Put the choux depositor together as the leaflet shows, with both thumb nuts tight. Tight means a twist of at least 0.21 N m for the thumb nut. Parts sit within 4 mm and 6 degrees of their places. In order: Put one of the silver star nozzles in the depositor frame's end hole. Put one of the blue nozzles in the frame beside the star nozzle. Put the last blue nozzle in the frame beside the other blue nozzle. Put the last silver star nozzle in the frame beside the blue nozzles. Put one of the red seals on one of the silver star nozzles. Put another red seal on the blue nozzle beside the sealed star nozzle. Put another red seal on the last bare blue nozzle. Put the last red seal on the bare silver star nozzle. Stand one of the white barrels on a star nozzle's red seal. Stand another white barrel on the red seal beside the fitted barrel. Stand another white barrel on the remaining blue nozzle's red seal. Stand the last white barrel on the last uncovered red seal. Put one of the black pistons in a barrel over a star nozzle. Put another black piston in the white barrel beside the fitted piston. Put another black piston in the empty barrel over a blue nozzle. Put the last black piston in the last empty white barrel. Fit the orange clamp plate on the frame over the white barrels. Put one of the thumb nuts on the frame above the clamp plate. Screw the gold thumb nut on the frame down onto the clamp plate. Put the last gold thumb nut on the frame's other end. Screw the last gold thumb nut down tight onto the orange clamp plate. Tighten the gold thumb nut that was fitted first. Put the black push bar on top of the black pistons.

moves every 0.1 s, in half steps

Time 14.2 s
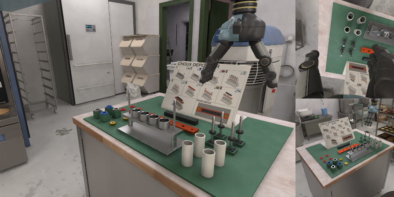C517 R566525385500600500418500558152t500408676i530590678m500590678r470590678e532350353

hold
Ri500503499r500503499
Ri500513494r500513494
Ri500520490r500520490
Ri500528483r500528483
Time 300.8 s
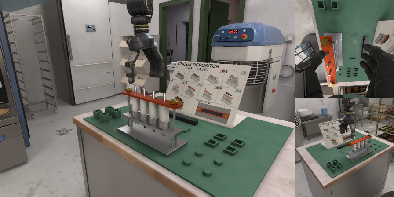C517 R497532447504600503576495565110t500429677i530562679m500562678r470562678e472359398

R566506523500496500500t500508500i500490500m500489500r500489500
R564510524t500509500i500489500m500489500r500488500
R564514524500498500500t500510500i500489500m500489500r500488500
R562520520500498500500t500510500i500489500m500489500r500488500
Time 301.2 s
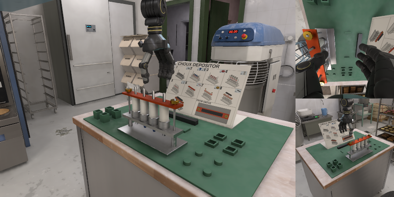C517 R508533451503600503574495567090t500437677i530551679m500550678r470550678e481364399

R562522520502496499500t500510500i500489500m500488500r500489500
R559528520t500510500i500488500m500488500r500489500
R558532521502498499500t500509500i500488500m500489500r500490500
R554540518500498500500t500510499i500494499m500494499r500494499
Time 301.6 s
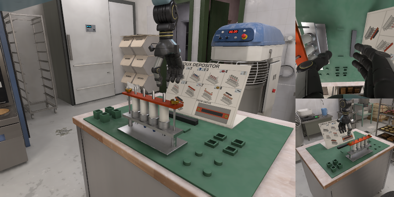C517 R522539456503600503573495568063t500449677i530535679m500535679r470535678e489371402

R549544519t500511499i500495499m500496499r500496499
R545550515t500512500m500498500r500498500
R539554513t500512500i500498500
R534558509t500503499i500498500m500497500r500498500
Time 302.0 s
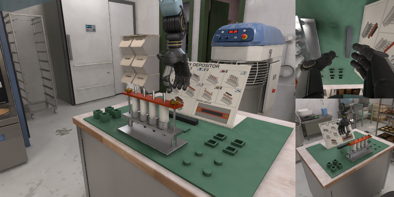C517 R531549459503600503572496569046t500462676i530531678m500531678r470531678e497382405

R530560510t500511497i500493499m500493499r500493499
R524564509t500503500i500500501m500500499r500499500
R519566507t500505500i500498500m500499500r500498500
R512566504t500500501i500503500m500503500r500503500
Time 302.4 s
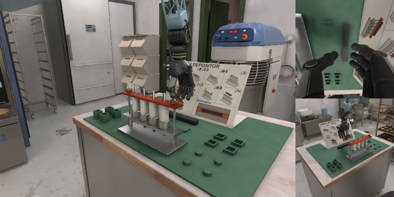C517 R536562461503600503572496569038t500468675i530528678m500528677r470528678e502394409

R511564503i500502500m500502501
R507558500
R504550500
R503536501
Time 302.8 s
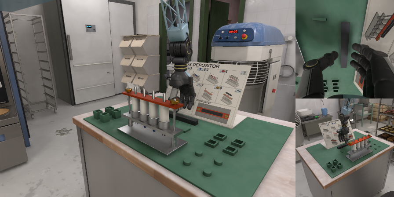C517 R538573461503600503572496569039t500468676i530530678m500530678r470530678e505405411

R500524500
R500512500
hold
hold
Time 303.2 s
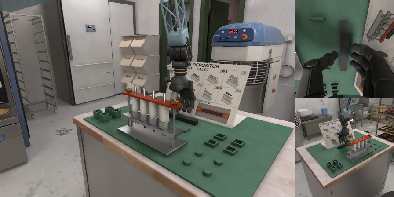C517 R538578462503600504572495569039t500468676i530530678m500530678r470530678e505408411

hold
R498508501499498498500
R498518504499496498500
R498524504
R501526502t500501500i500498500m500498499r500499500
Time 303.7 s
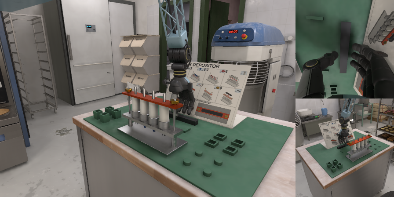C517 R538581462504600503571495570039t500468676i530530678m500530678r470530678e504411412

R502522499t500505500i500495500m500494499r500496500
R499520498t500508500m500495500r500492500
R500512500t500504500i500495500m500496500r500491500
R500504500t500504500i500495500m500496500r500496500
